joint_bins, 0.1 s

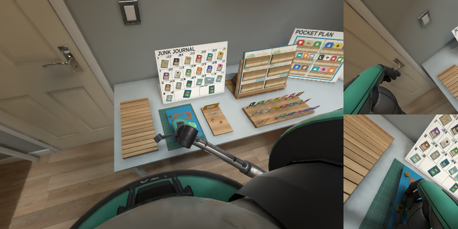R joints -6 30 -39 122 -13 -73 56, 341 -111 1, 0 0 -100, 100 -10 0, 14, tips 17 27 107, 17 67 108, 6 45 69, -10 41 60, -22 40 55. L joints 104 70 -57 116 86 -102 43, 406 274 507, 0 0 -100, -100 0 0, 96, tips 15 12 123, 21 -106 124, 4 -106 125, -13 -107 122, -28 -104 102. Torso joints 359. Base. Head -14 54. Camera 83 -18 579, 54 -14 -83, -25 -97 1

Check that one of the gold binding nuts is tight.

128 128 129 130 129 126 127 34 128 128 128 128 128 128 128 128 128 128 129 129 128 128 129 128 128 128 128 128 128 128 255 128 128 128 128 128 128 128 128 128 128 128 128 128 128 128 128 128 128 128 128 128
